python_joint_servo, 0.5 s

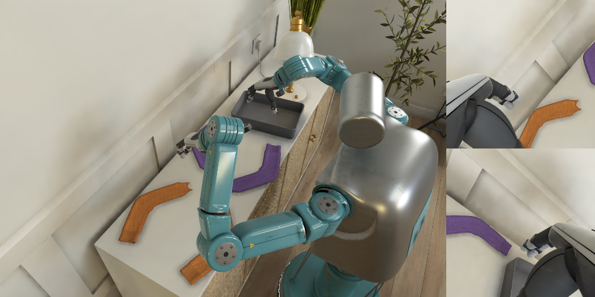R joints 109 24 -64 109 -114 109 -106, 518 -75 240, 0 0 -100, 100 0 0, 96, tips 15 -12 123, 21 106 124, 4 106 125. L joints 109 64 -39 112 85 -115 41, 449 347 329, 0 0 -100, -100 0 0, 96, tips 15 12 123, 21 -106 124, 4 -106 125. Torso joints 194. Base. Camera -19 815 1063, 44 -54 -72, -78 -63 0
right.servo_j([1.909, 0.422, -1.113, 1.909, -1.987, 1.911, -1.843])
right.gripper.move(0.096)
right.move_thumb(0.015, -0.012, 0.123)
right.move_index(0.021, 0.106, 0.124)
right.move_middle(0.004, 0.106, 0.125)
left.servo_j([1.897, 1.122, -0.677, 1.958, 1.490, -2.011, 0.713])
left.gripper.move(0.096)
left.move_thumb(0.015, 0.012, 0.123)
left.move_index(0.021, -0.106, 0.124)
left.move_middle(0.004, -0.106, 0.125)
torso.move(0.194)
base.move(0.000, 0.000, 0.000)

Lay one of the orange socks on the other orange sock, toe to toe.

right.servo_j([1.916, 0.403, -1.119, 1.898, -1.990, 1.918, -1.837])
left.servo_j([1.885, 1.144, -0.669, 1.956, 1.496, -1.997, 0.697])
base.move(-0.008, 0.042, 0.040)
